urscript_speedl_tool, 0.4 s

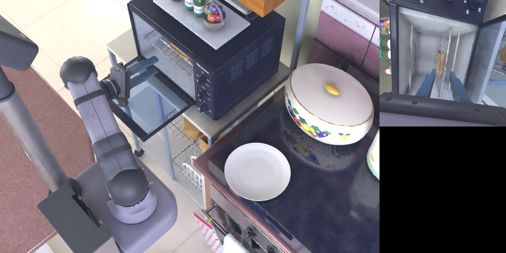R -193 1279 1080, 71 21 67, -16 98 -14, 41. Camera 1426, -5 84 54, 100 5 0

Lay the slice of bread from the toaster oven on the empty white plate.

speedl(in_tool([-0.001, 0.006, 0.105, 0.14, 0.02, -0.01]), a=5)
rq_move(174)
